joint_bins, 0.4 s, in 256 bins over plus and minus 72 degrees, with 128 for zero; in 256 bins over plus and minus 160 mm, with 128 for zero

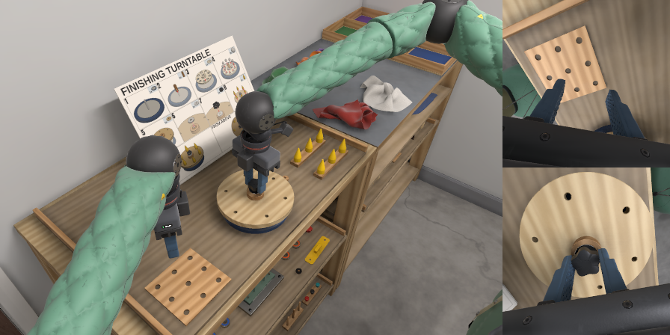R joints 103 14 -105 101 100 -76 165, 693 146 100, 0 0 -100, -99 -15 0, 32. L joints 78 71 -73 120 -91 97 -62, 642 402 133, 0 1 -100, 93 -36 0, 55. Torso joints 630. Camera 162 564 761, 59 -45 -67, -61 -80 0

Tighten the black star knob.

126 128 130 128 127 126 88 108 128 128 128 128 128 128 128 128 129
